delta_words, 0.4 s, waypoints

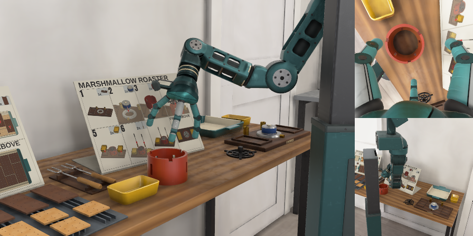R -15 274 1174, -26 96 -2, 0 2 100, 143, tips 0 -80 153, 69 40 152, -69 40 153. Base. Camera 408, 0 20 98, 100 0 0

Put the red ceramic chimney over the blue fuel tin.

R left 14 down 14 near 28 tipaway 1 ccw 8 open 1t500500500i500500500m500500500 B500500500
